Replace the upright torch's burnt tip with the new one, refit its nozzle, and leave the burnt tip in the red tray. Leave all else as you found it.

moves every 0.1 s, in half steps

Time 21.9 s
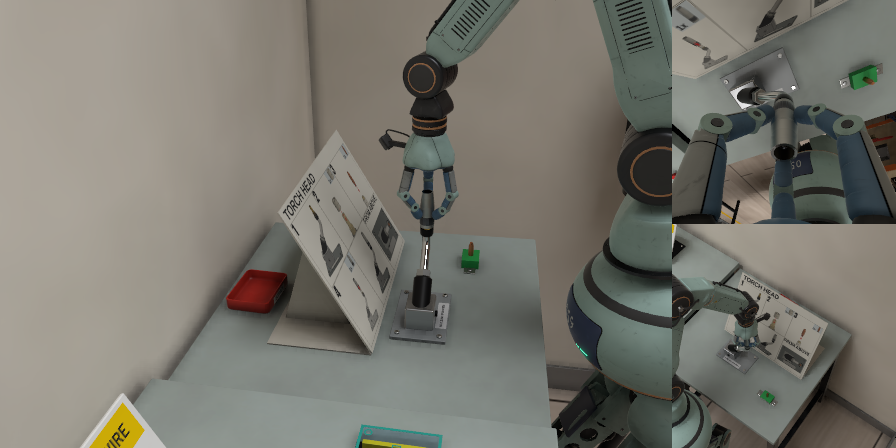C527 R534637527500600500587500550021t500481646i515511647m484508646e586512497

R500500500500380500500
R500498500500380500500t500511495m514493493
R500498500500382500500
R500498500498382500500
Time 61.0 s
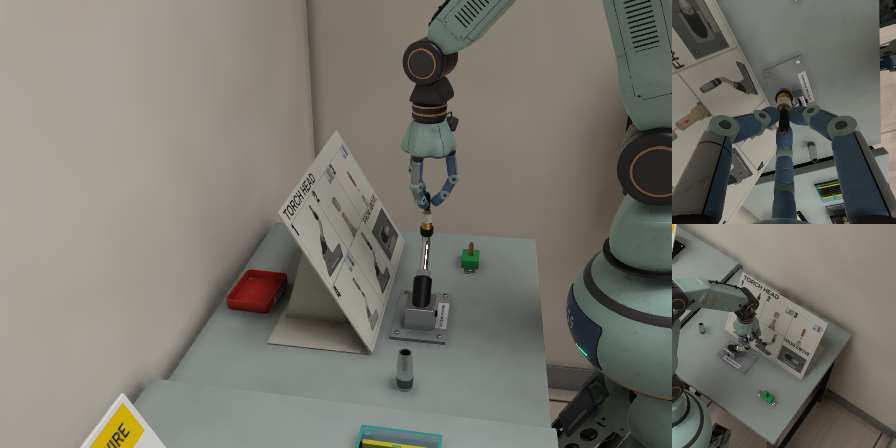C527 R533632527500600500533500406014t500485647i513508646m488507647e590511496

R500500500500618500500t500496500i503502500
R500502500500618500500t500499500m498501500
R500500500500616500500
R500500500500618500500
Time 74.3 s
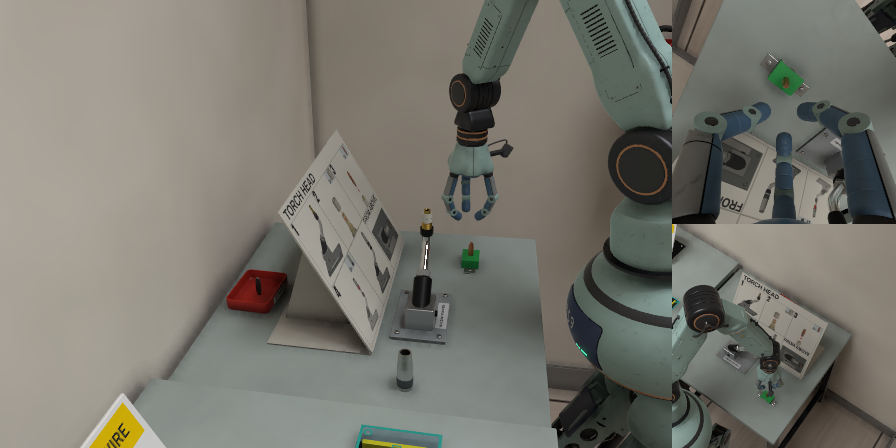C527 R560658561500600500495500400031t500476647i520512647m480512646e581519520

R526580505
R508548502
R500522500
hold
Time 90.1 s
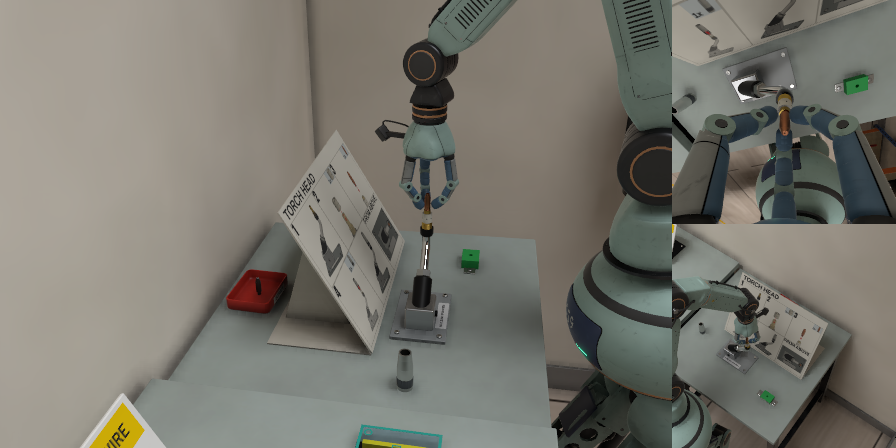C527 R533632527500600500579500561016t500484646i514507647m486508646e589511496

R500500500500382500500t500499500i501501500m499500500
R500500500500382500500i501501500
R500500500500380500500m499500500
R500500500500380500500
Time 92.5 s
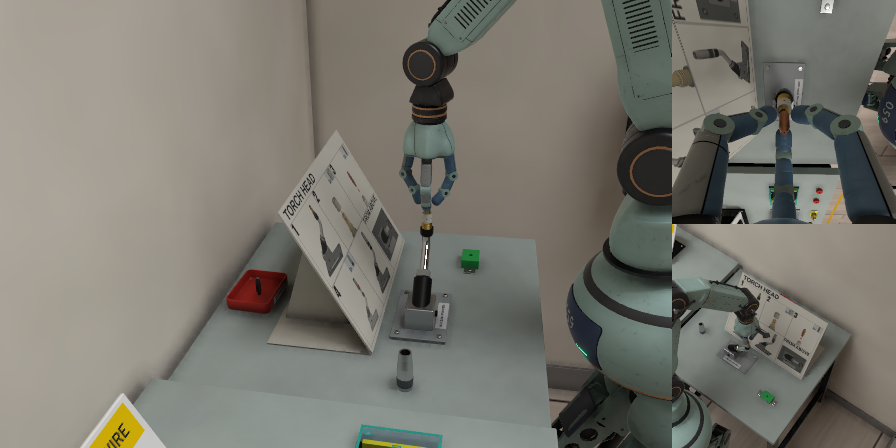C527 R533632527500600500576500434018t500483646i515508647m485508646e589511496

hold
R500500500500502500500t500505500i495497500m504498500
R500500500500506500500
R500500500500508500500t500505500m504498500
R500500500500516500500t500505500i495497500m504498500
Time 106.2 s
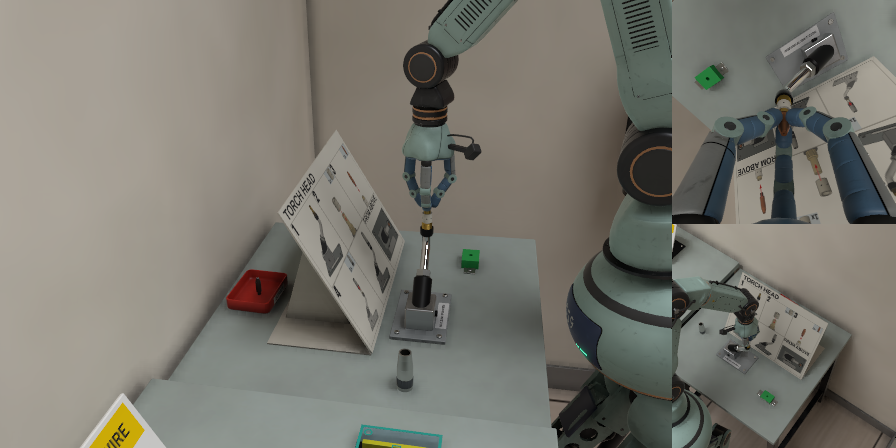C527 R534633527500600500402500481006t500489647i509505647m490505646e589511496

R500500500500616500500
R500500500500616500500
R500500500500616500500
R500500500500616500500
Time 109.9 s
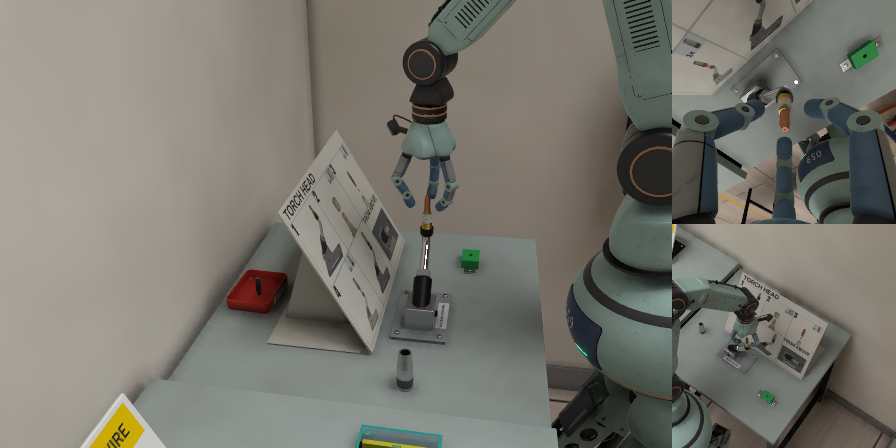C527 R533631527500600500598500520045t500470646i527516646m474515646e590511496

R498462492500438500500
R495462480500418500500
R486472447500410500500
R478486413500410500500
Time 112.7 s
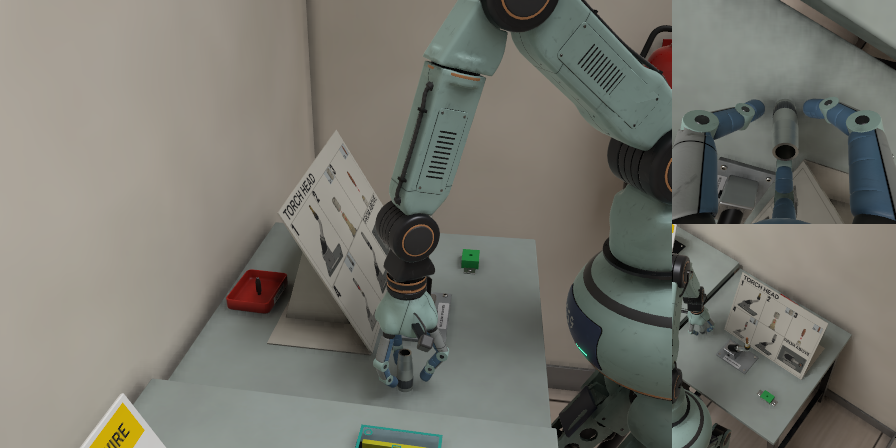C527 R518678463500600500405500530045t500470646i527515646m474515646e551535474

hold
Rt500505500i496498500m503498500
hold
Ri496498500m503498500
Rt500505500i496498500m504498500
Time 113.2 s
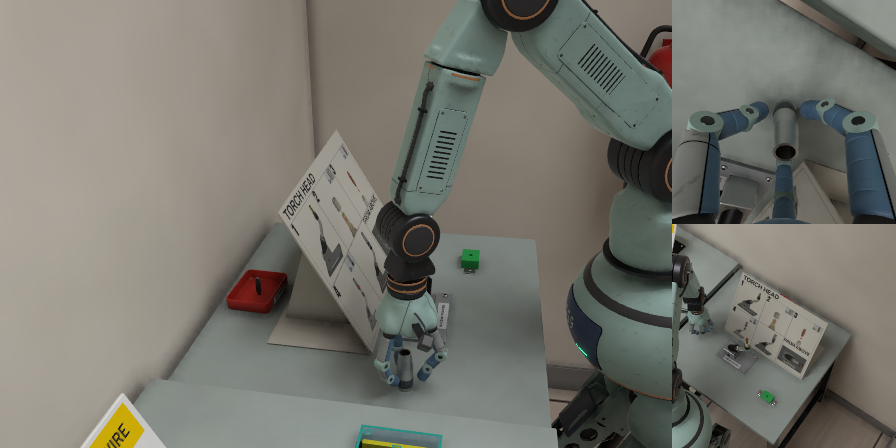C527 R518678463500600500405500530037t500474646i523513646m477514646e551535474

Ri496498500m503498500
Rt500504500i496498500m503498500
Rt500505500i496498500m504498500
Ri496498500m504498500
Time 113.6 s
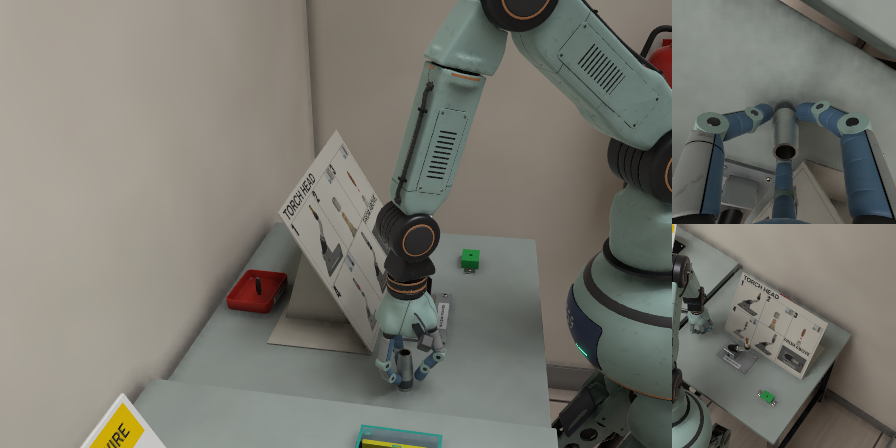C527 R518678463500600500405500530028t500479646i519511646m480512646e551535474

Rt500504500i496498500m504498500
Rt500505500i496498500m504498500
Rt500501499i498499499m501499499
Rt500505498i493496497m506496497
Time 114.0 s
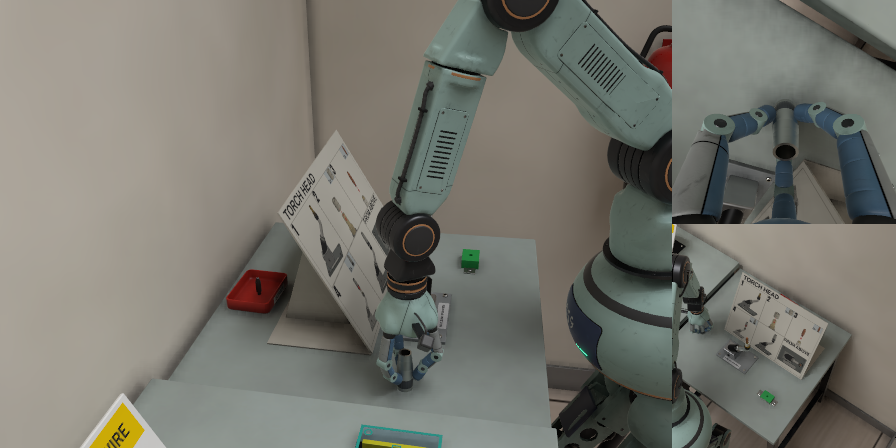C527 R518678463500600500405500530023t500482647i517510647m482510647e551535474

Rt500508496i489493494m511494495
Rt500509496i487493494m512493494
hold
R500498500500496500500i488494494
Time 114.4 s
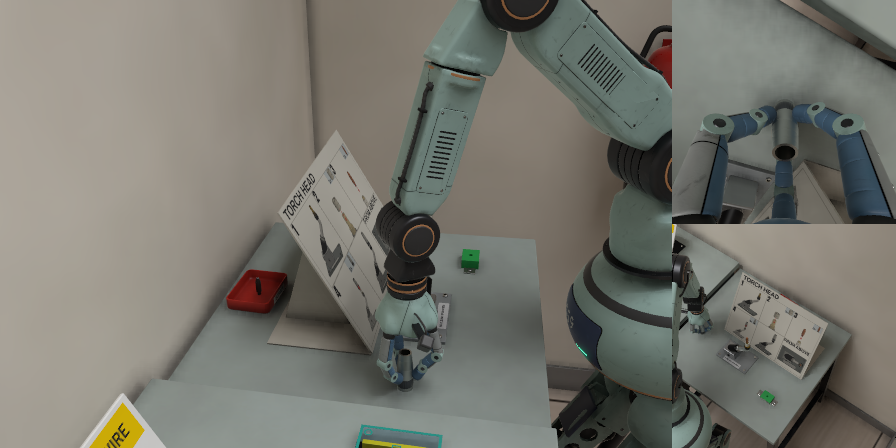C527 R518678463500600500404500529021t500483646i516509646m483510646e551535474

R500484500500480500500
R500466502500462500500
R500436504500438500500
R500408508500420500500
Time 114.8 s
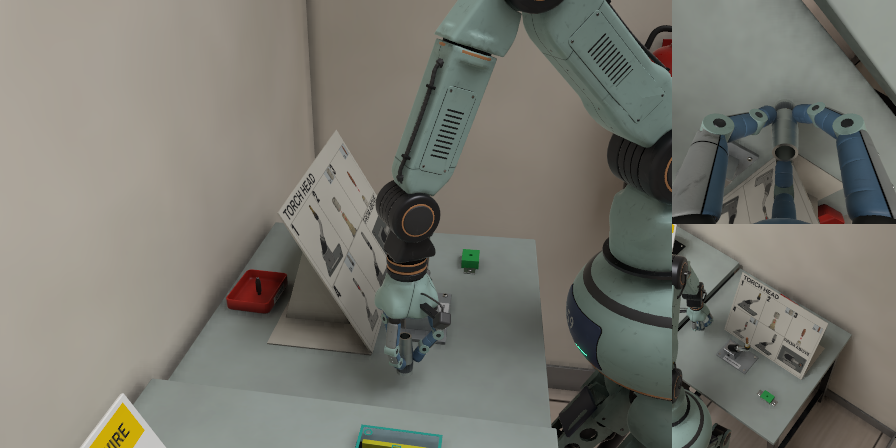C527 R518667464500600500400500493021t500483646i516509646m483510646e556530475

R503386520500412500500
R508378534500410498500
R512380549502410498500
R513388563502410500500
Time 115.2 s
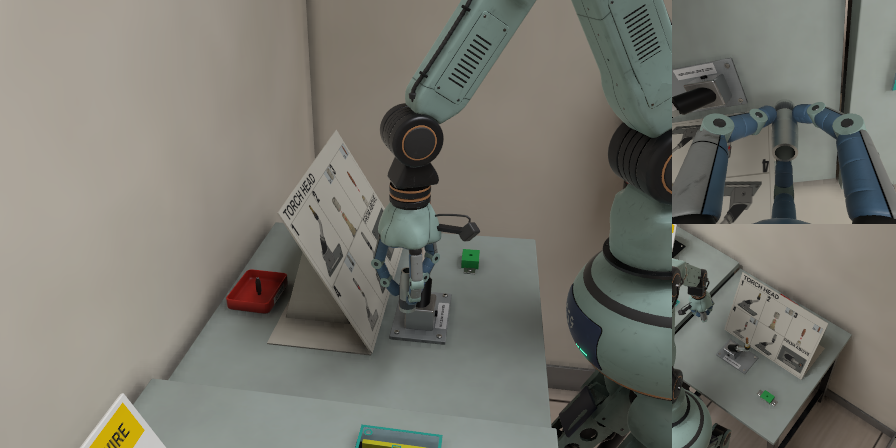C527 R520642472499600500427499432021t500483646i516509646m483510646e575516482

R518400579500408500500
R522416593500410498500
R525430607502410498500
R529442615502408500500
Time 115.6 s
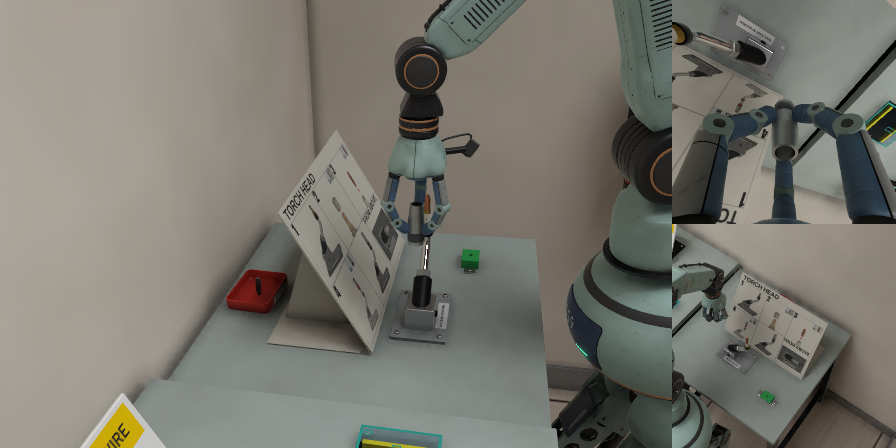C527 R526624493499600499486499401021t500483646i516509646m483510646e593509488

R528454619502408500500
R528464621504410498500
R526478617504412498500
R523492605502414500500
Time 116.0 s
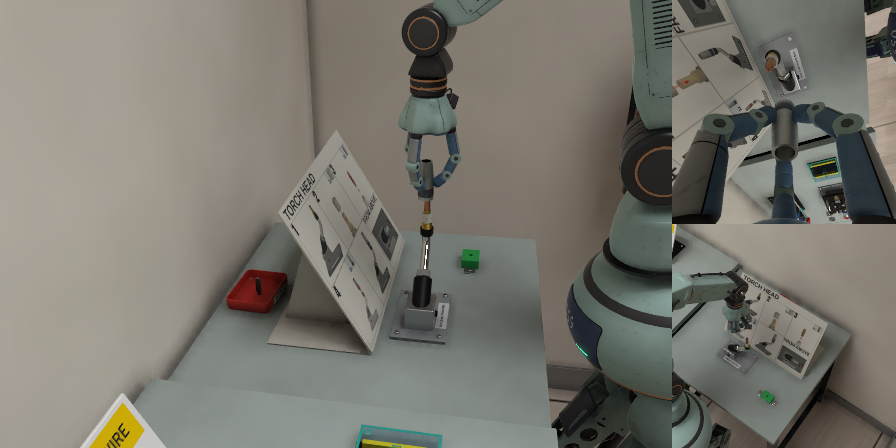C527 R532618518500600499552499414021t500483646i516509646m483510646e600508490

R516504575502428500500
R510508547504448500500
R503506522504474500500i488496494
R502502506502492498500
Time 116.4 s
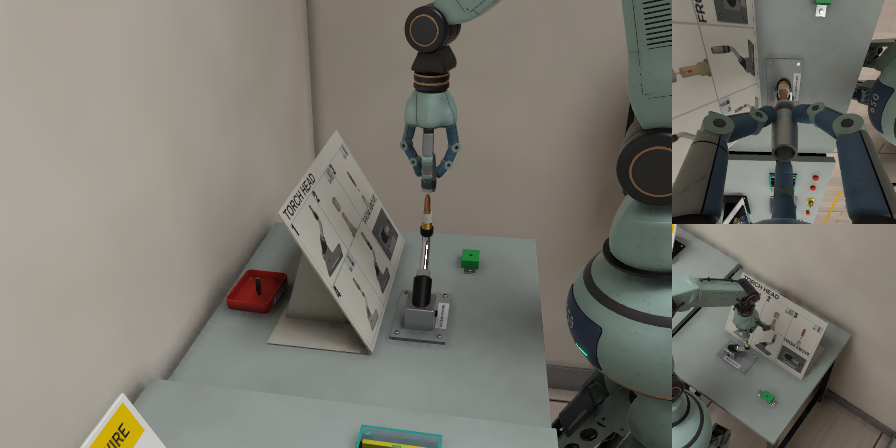C527 R534619527500600500576500435021t500483646i516509646m483510646e598508492

hold
hold
R498512502t500509495i487494493m513493493
R496526504t500510495i486494493m514493493
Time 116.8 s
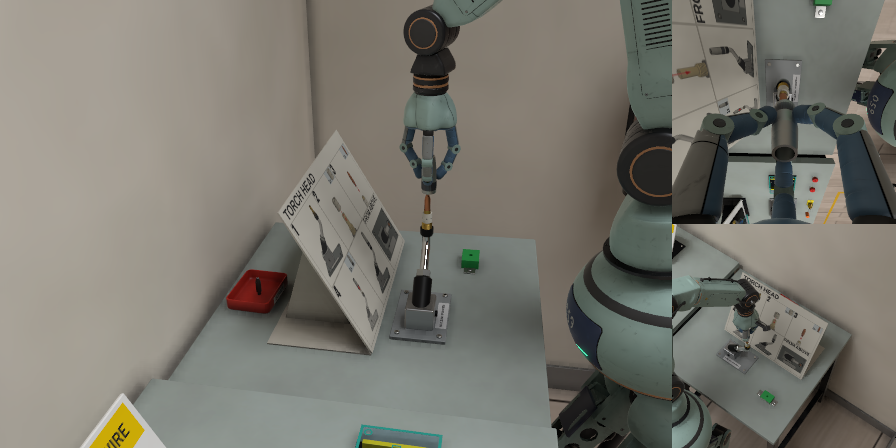C527 R534621527500600500576500435020t500483646i516509646m483510646e597509492

R498538502
R500546498
R502548496
R500544498
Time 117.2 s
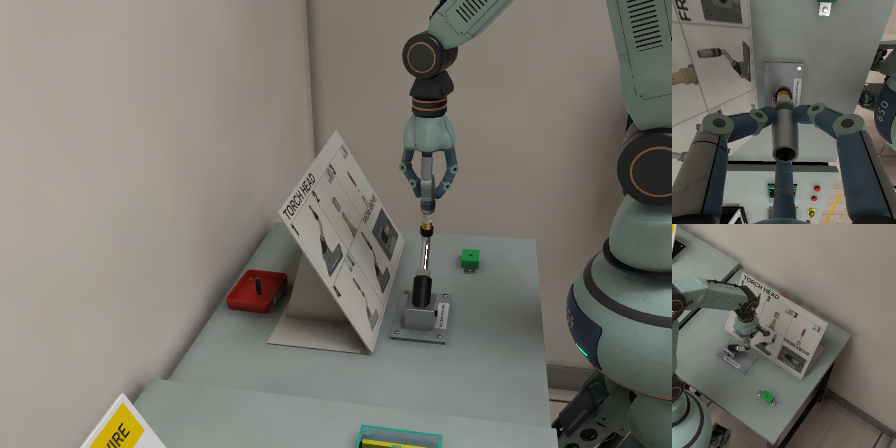C527 R534630527501600500576500435020t500484646i516509646m483510646e591510495

R500538498
R498530500
R498520500
R500512500500502502500
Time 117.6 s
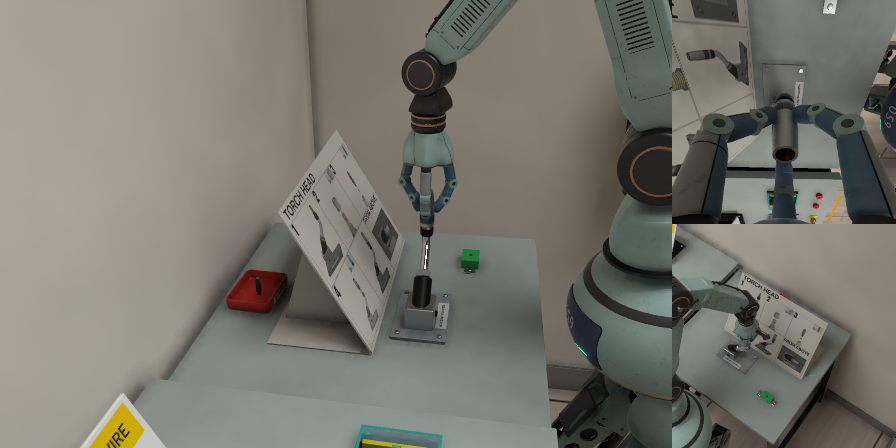C527 R533636527500600500576500435020t500483646i516509646m484510646e586512497

R502506500500516502500m515492492
R502502498500534500500
R500504498500570500500
R502504500500602500500
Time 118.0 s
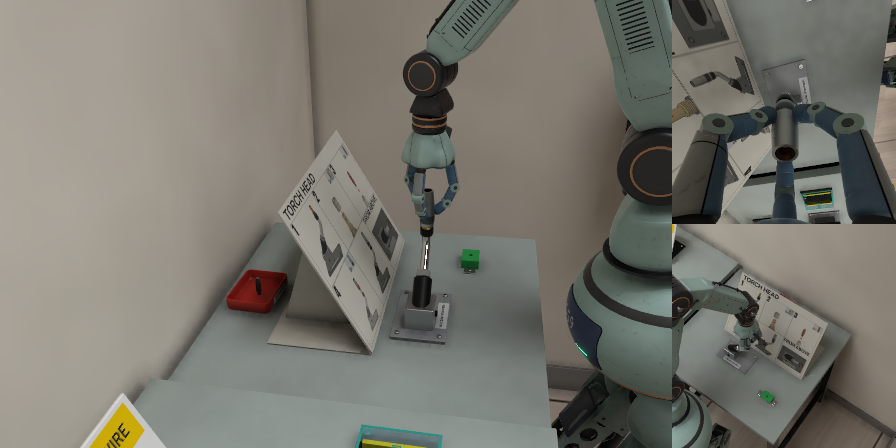C527 R533637527499600500546500411020t500483646i517508646m485510645e586512497

R502502498500616500500i484495493m512492494
R502504498500616500500
R502504498498618500500
R500502498498620500500
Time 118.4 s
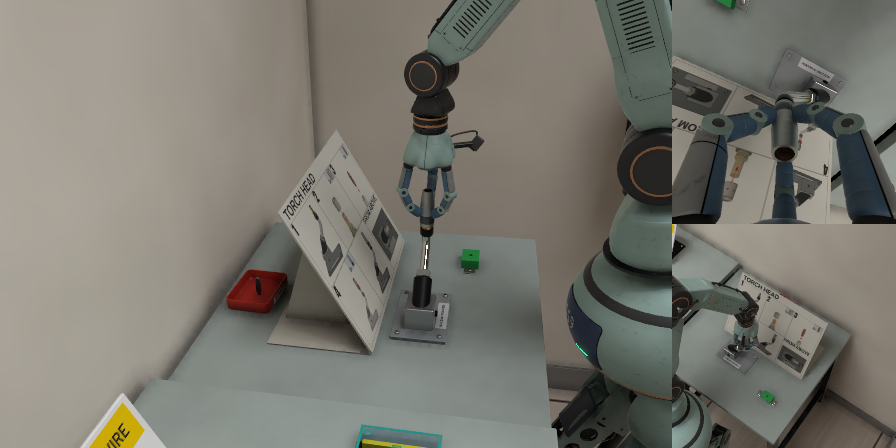C527 R534637527499600500461500408020t500483646i516508646m484510646e587512497

R500502498500620500500
R500504496500620500500
R498502498498620500500
R498502498498618500500
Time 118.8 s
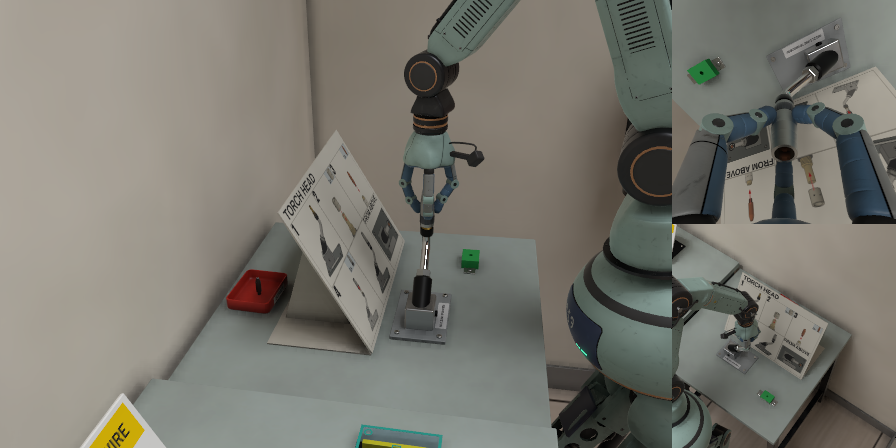C527 R534637527500600500404500472020t500483646i516508646m484510646e587512497

R498502498500620500500i486495493m513492493
R498502498500620500500
R498502498500618500500
R498502500500620500500
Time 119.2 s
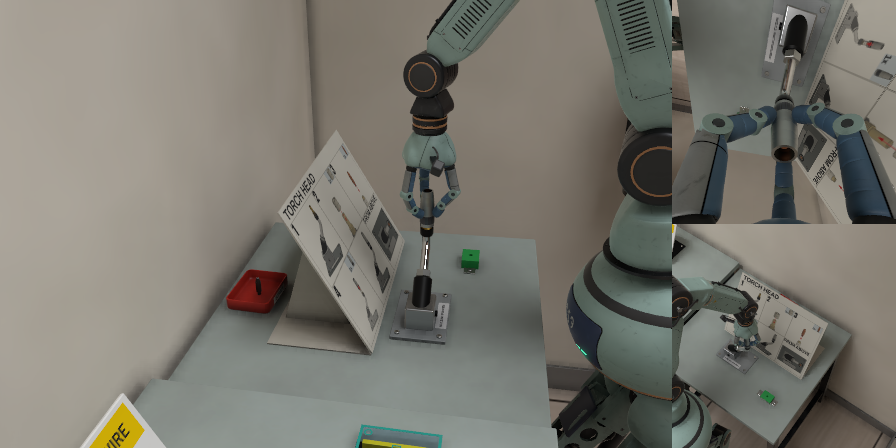C527 R534637526500600501418500557020t500483646i516509646m483510646e587512497

R498500500500620500500m513491493
R498500500500618500500
R498500502500618502500
R500500502500618502500
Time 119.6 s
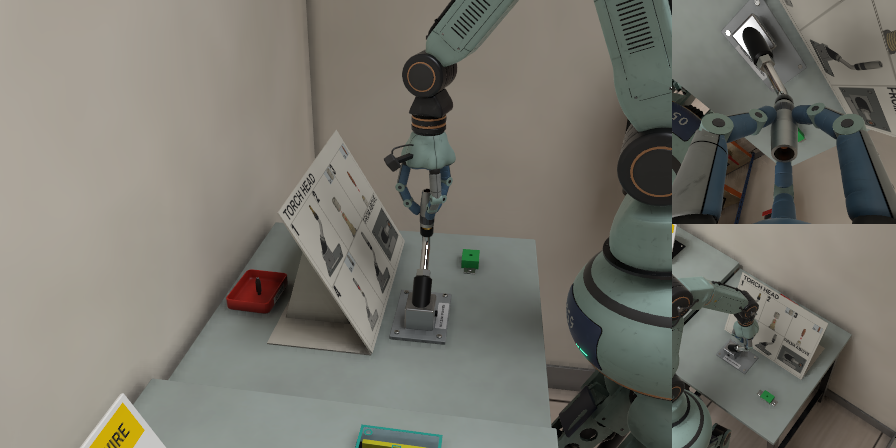C527 R533637527500600500492500600020t500483646i515509646m483509646e586512497

R500502502500618500500
R500502502500618500500
R500502502500618500500
R500502500500616500500
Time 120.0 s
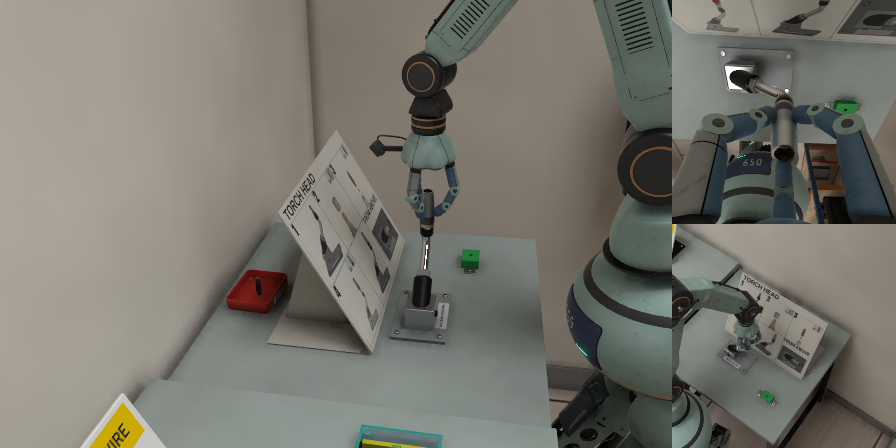C527 R533637527500600500572500569020t500483646i516509646m483509646e586512497

R500502500500618500500
R500502500500618500500
R502502500500618500500
R502502500502610500500
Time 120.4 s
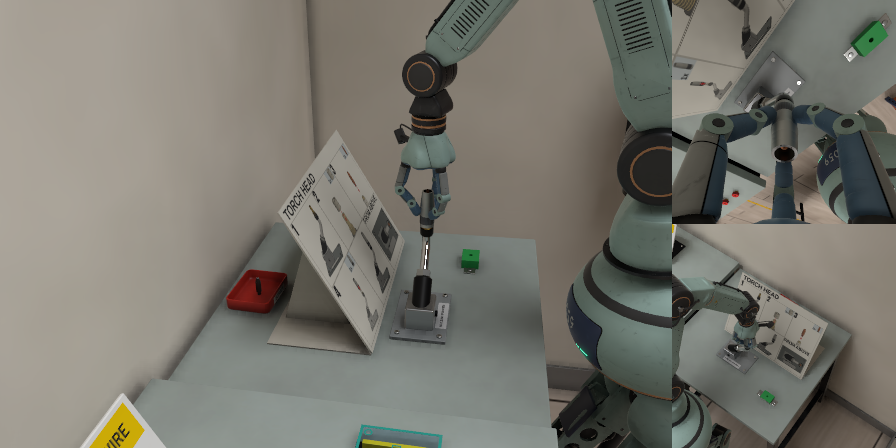C527 R533637527500600500599500488020t500483646i516509646m483509646e586512497

R500502498502566500500
R500500498500524500500
hold
hold
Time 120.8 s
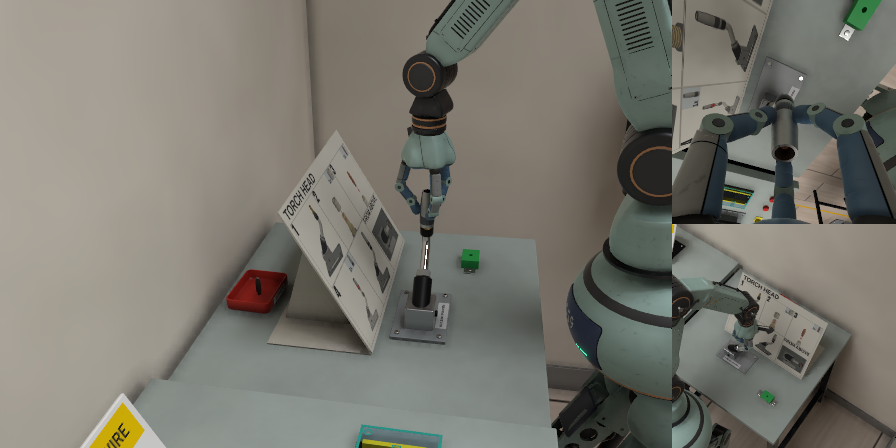C527 R533637527500600500595500468020t500483646i516509646m484509646e586512497

R500502498500494500500t500508497i489496496m510494495
R500502498500480500500t500503499i496499499m504498499
R500502498500442500500t500499500i501500500m499501500
R500502498500402500500t500497500i503501500m497502500
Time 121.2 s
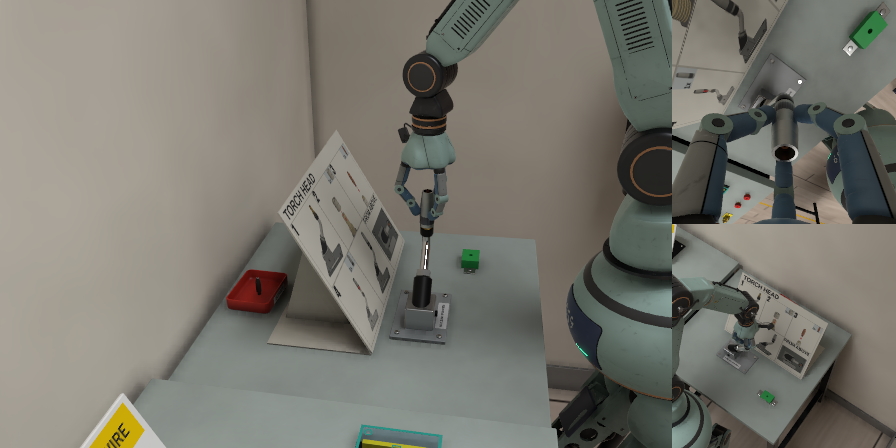C527 R533637527500600500600500498023t500482646i517510646m483510646e586512497

R500502498500384500500t500497500
R500502500500380500500
R500500500500380500500
R500500500500380500500t500499500
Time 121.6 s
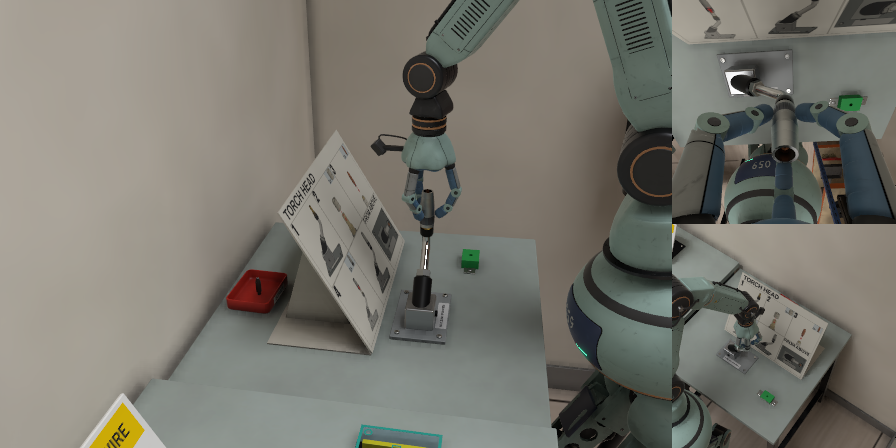C527 R533637527500600500563500577027t500479646i519510646m481511646e586512497

R500498500500382500500t500498500i501501500
R500498500500380500500t500498500
R500500502500380500500t500498500i501501500m499501500
R500500502500380500500
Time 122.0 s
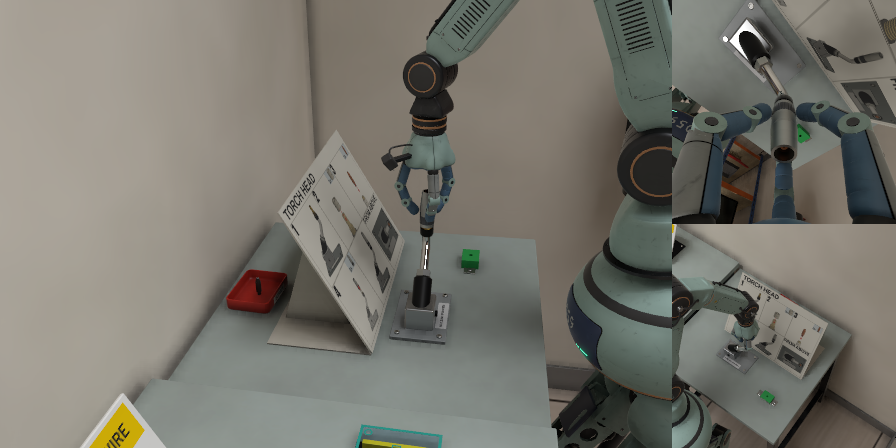C527 R533637527500600500478500598030t500477646i520511646m480511646e586512497

R500500500500380500500i501501500m499501500
R500500500500382500500m499500501
R500500500500382500500
R500500500500380498500
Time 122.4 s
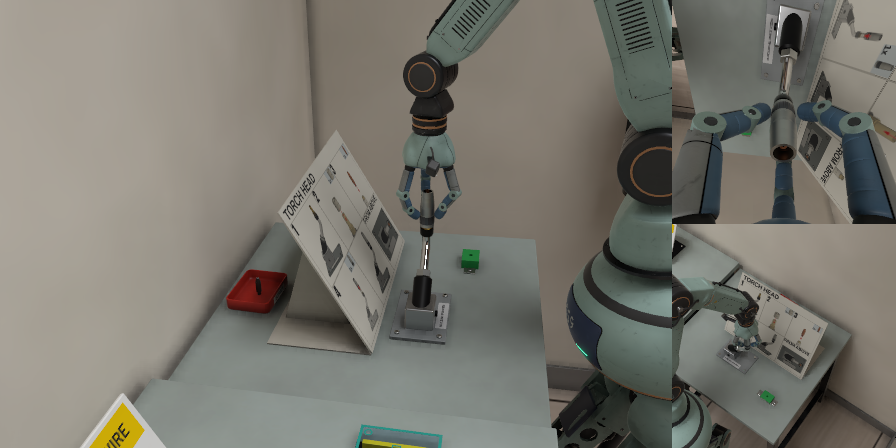C527 R533637527500600500410500544032t500477646i521512646m479512647e586512497

R500500500500382498500
R500500500500382500500
R500500500500380500500
R500500500500380500500
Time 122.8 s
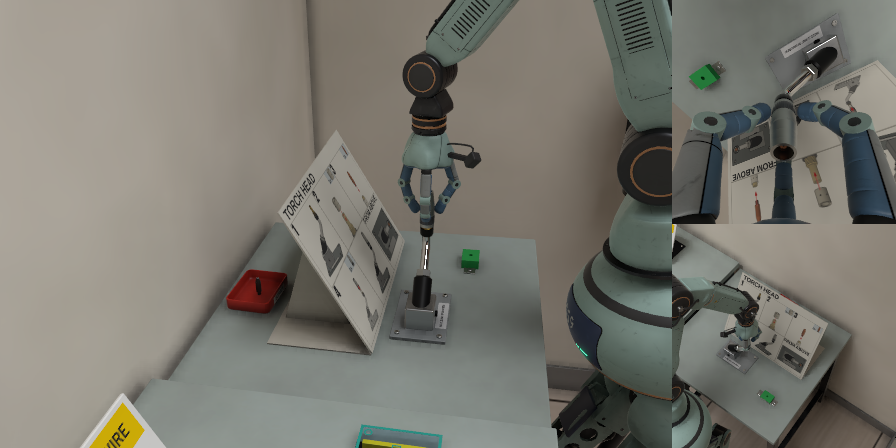C527 R533637527500600500410500457032t500477646i521512646m479512647e586512497

R500500500500382500500
R500500500500380500500
R500502500500380500500
R500502500500380500500
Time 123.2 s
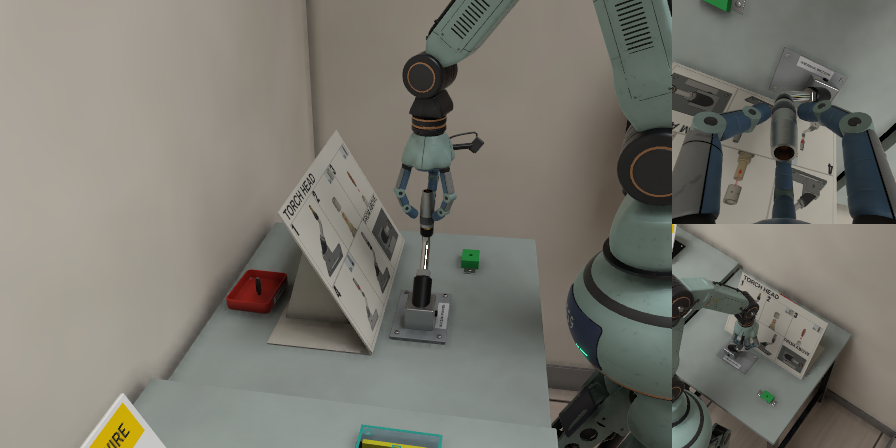C527 R533637527500600500478500402032t500477646i521512646m479512647e586512497

R500500500500382500500
R500498500500382500500
R500500500500380500500
R500500500500390500500
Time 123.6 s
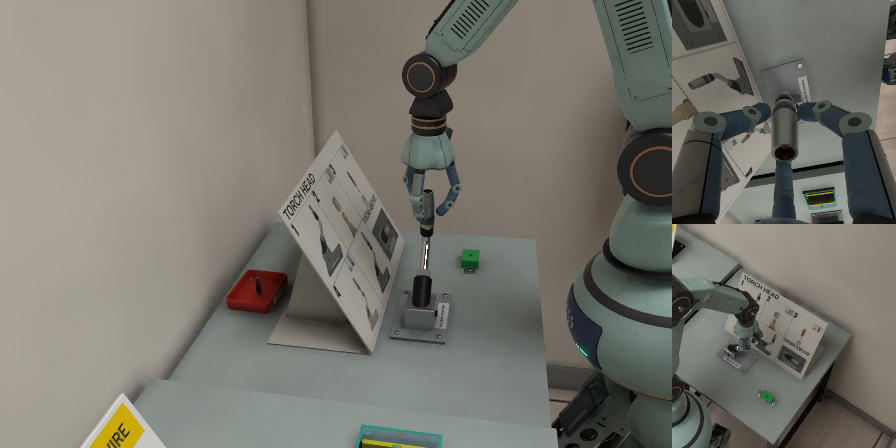C527 R533637527500600500562500422032t500477646i521512646m479512647e586512497

R500500500500432500500
R500500500500476500500
hold
hold
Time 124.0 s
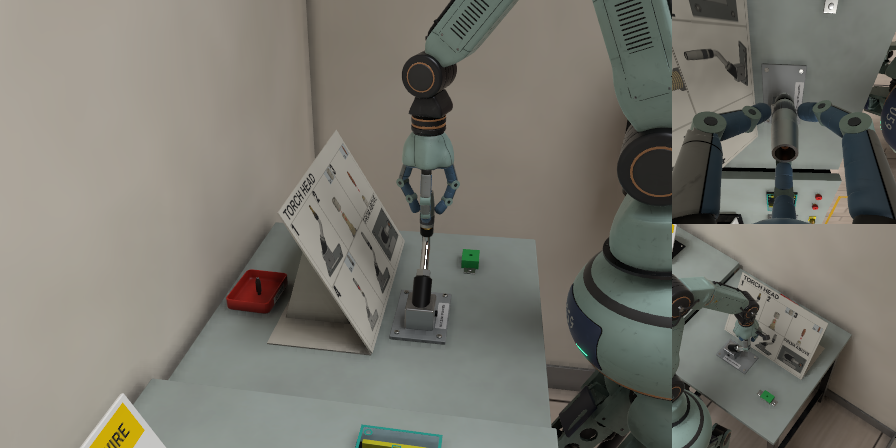C527 R533637527500600500577500436032t500477646i521512646m479512647e586512497

R500500500500504502500t500504500i496498500m505498500
R502500500500506500500
R502498498500506500500m505497500
R500500498500514500500t500504500i496498500m505497499
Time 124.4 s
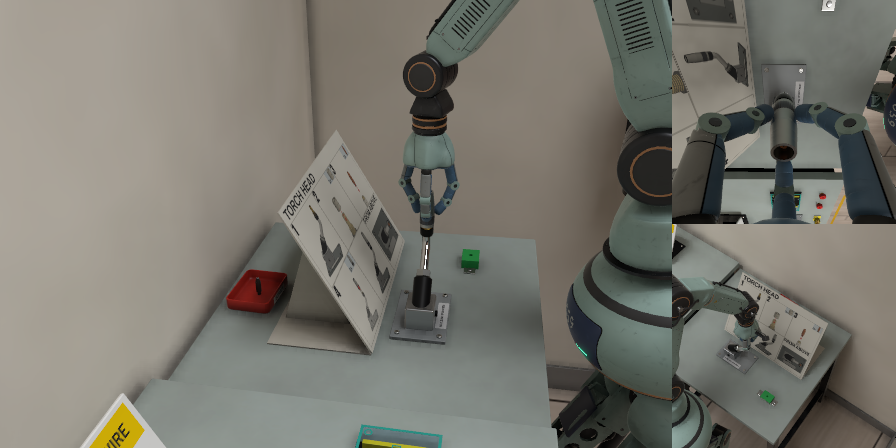C527 R533637527500600500573500432024t500480646i518510646m483510647e586512497

R500500500500552500500t500499500i496498500m505497499
R500500500500590500500t500501500i499499500m502499499
R500500500500606500500t500505498i494497497m507495497
R500500500500610500500t500511495i488494493m512492493
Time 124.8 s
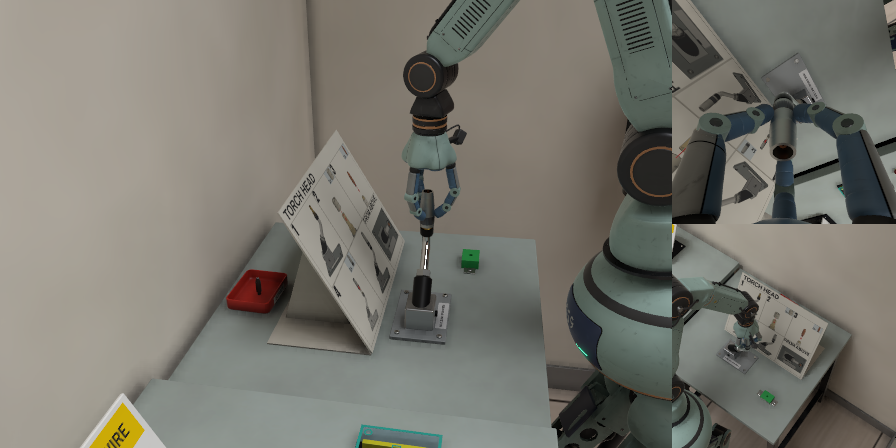C527 R533637527500600500516500401022t500480647i517509647m485510647e586512497

R500500500500610500500t500513494i485493492m515490491
R500500500500612500500
R500500500500612500500t500511495
R500498500500612500500m514490492
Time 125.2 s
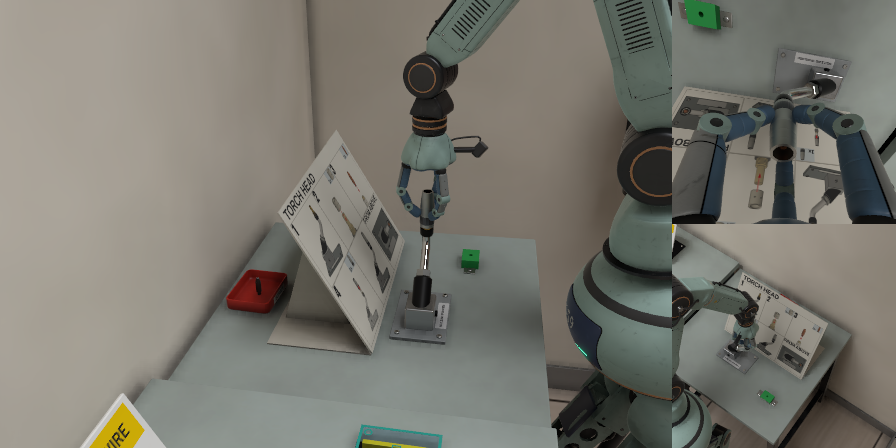C527 R533637527500600500437500422020t500481646i516509646m485509646e586512497

R500498500500610500500
R500498500500610500500
R502500500500610500500
R502500500498612500500
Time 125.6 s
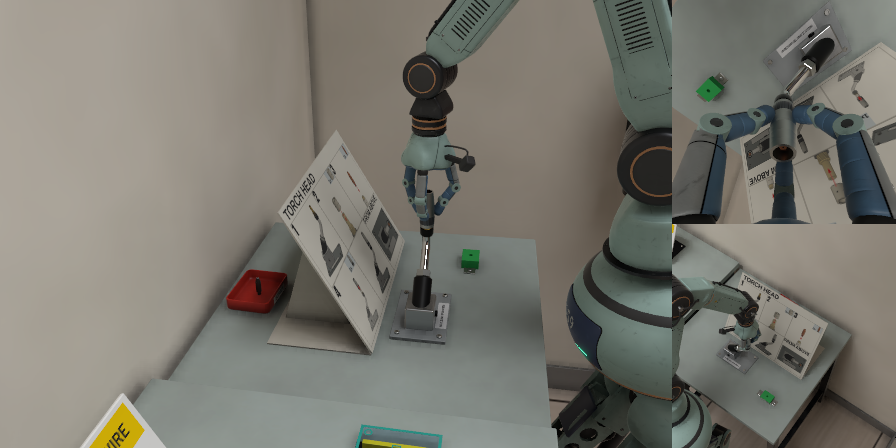C527 R533637527500600500400500494020t500481646i515509646m485509646e586512497

R502500498498610500500
R502500498500612500500
R502498498500612500500
R502498498500610500500
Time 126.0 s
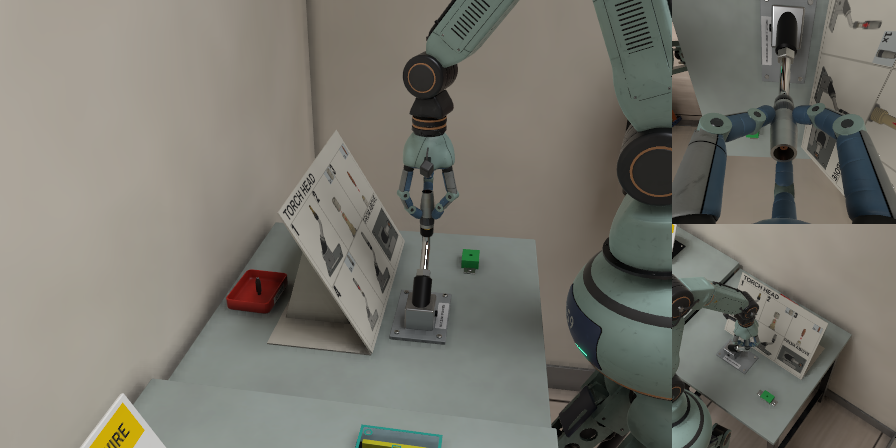C527 R533637527500600500429500570020t500482646i515509646m485509647e586512497

R502500500500610500500
R500500498500612500500
R500498498500612500500
R500498498500610500500
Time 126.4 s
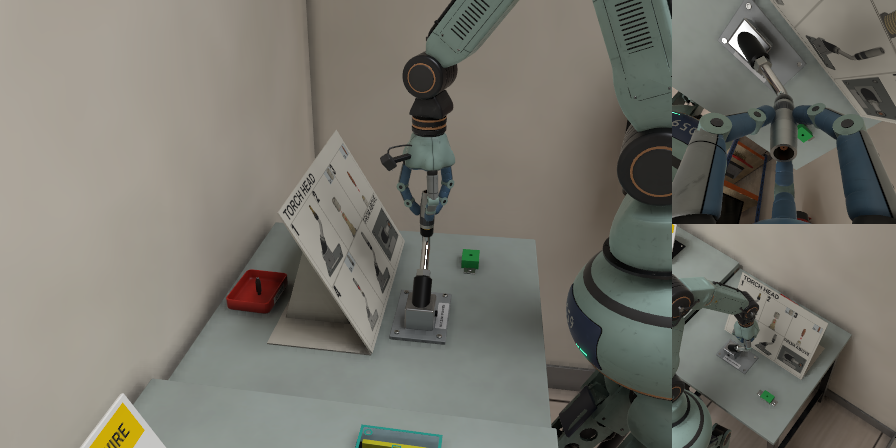C527 R533637527500600500504500600020t500482646i515509646m485509647e586512497

R500500498500612500500
R500500498500612500500m514489492
R500498498500610500500
R500498498500610500500
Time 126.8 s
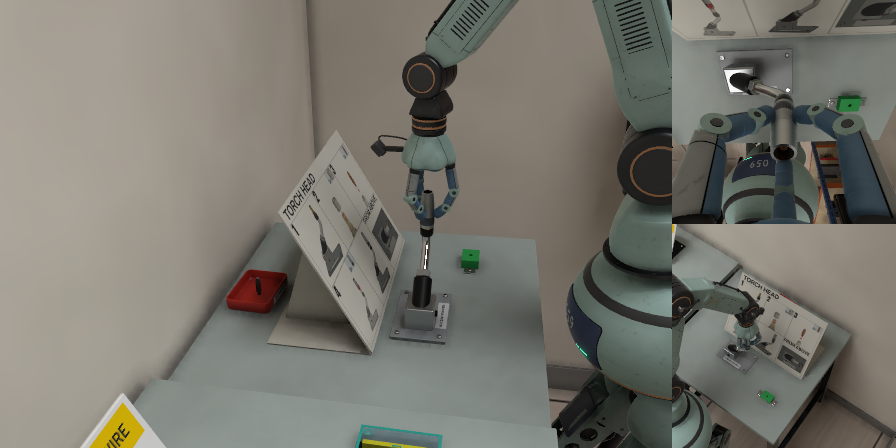C527 R534638527501600500577500564020t500482646i516509646m485509647e586512497

R500500498500612500500
R500500498500610500500
R500498498502612500500
R500498498502604500500t500508497i490495495m510492494
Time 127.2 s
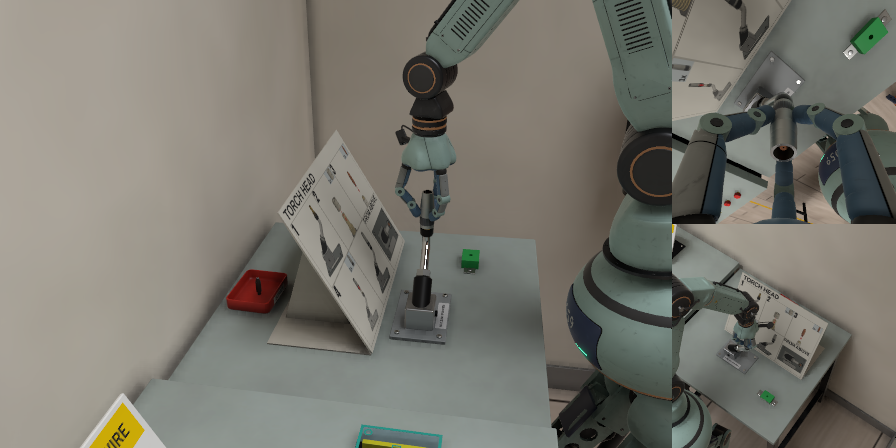C527 R534638527500600500599500486020t500481646i516509646m485509647e586512497

R500498500500560500500t500503499i496498498m504497498
R500498500500506500500t500499500i501501500m499501500
R500498500500446500500t500497500i503502500m497502500
R500500500500402500500t500497500i503502500m497502500
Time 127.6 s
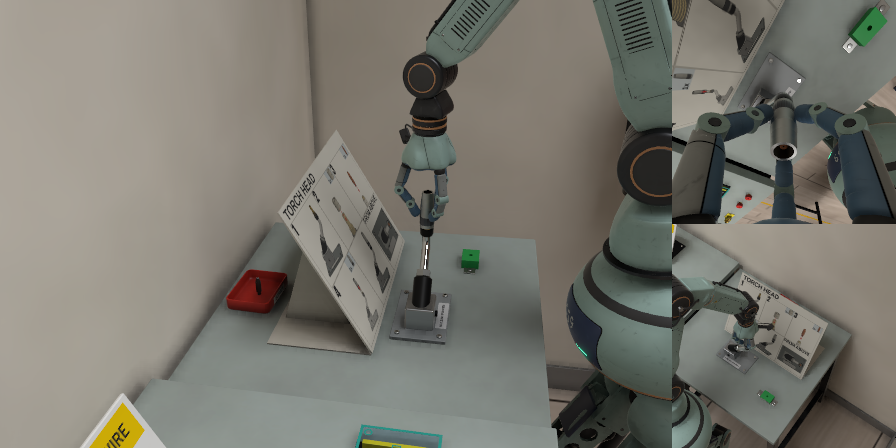C527 R534637527500600500600500497025t500479646i518511646m483510647e586512497

R500500500500384500500
R500500500500380500500m497502500
R500500500500380500500i501500500
R500500500500382500500t500499500i501500500
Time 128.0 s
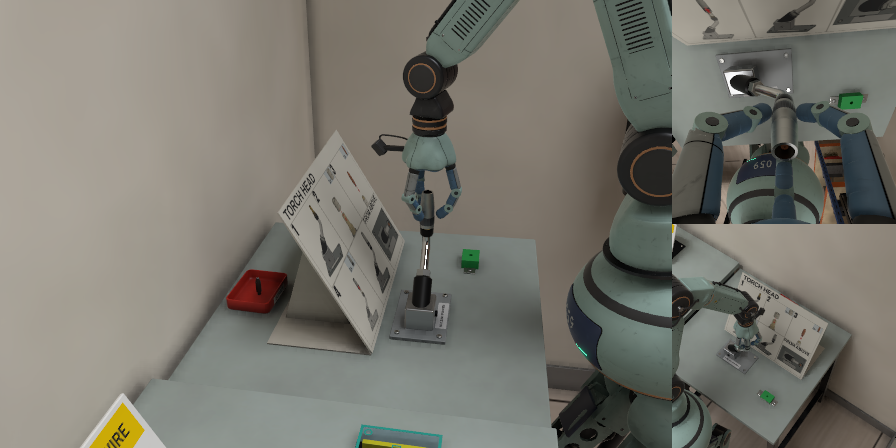C527 R534637527500600500565499576030t500477646i519511646m480512647e586512497

R500500502498380500500
R500500502498380500500
R500500500500380500500
R500500500500380500500
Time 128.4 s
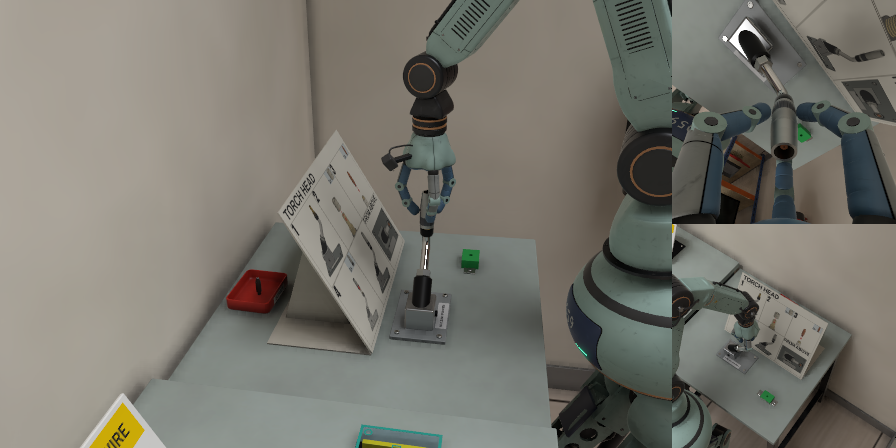C527 R534637527500600500480500598031t500477646i520511646m480512647e586512497

R500500500500382500500
R500502500500382500500
R500502500500380500500
R498500500500380500500
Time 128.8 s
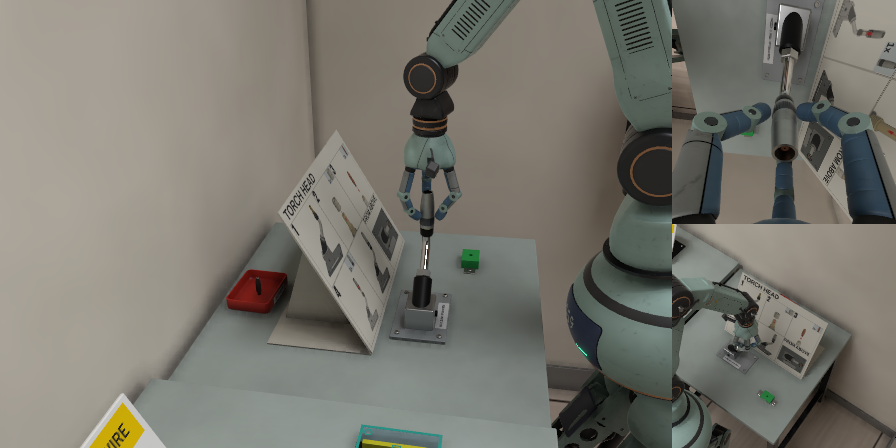C527 R534638527500600500411500546031t500476646i520511646m480512647e586512497

R498498500500380500500
R500498500500380500500
R500500500500382500500
R500500500500380500500
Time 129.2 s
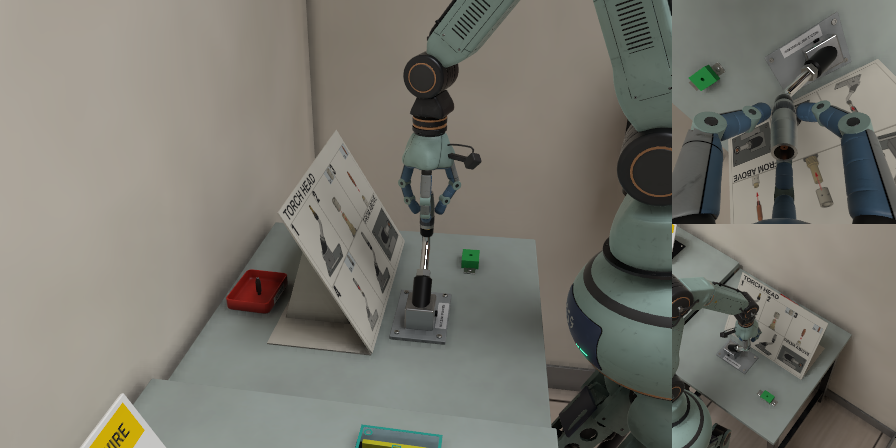C527 R533637527500600500409500459031t500476646i520511646m480512647e586512497

R500500500500382500500
R500500498500380500500
R500500498500380500500
R500500500502380500500
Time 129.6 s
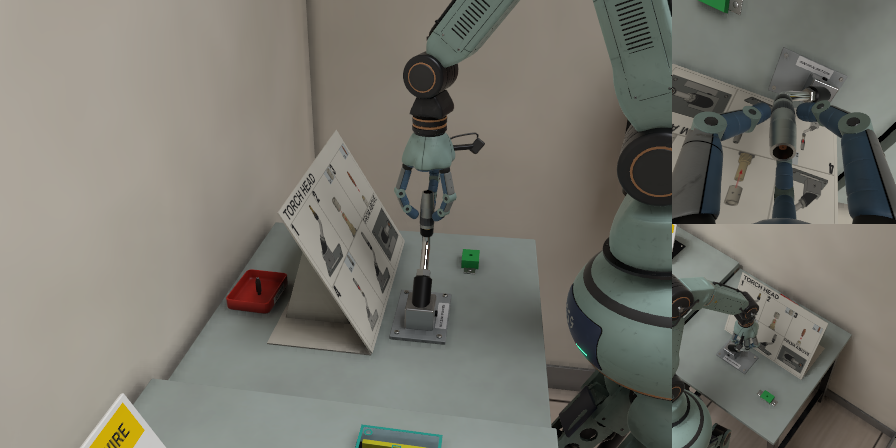C527 R533637527500600500476500403031t500476646i520511646m480512647e586512497

R500500500502382500500
R500500500500382500500
R500500500500380500500
R500500500500390500500
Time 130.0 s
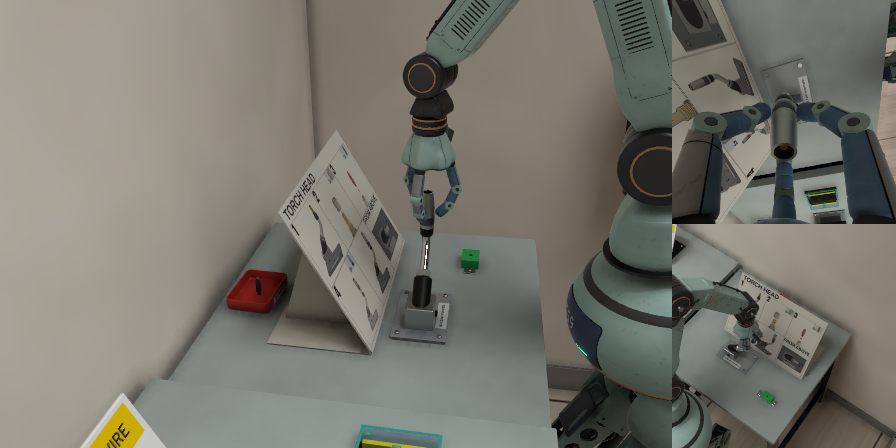C527 R533637527500600500561500420031t500476646i520511646m480512647e586512497

R500500500500432500500
R500500500500476500500
hold
hold
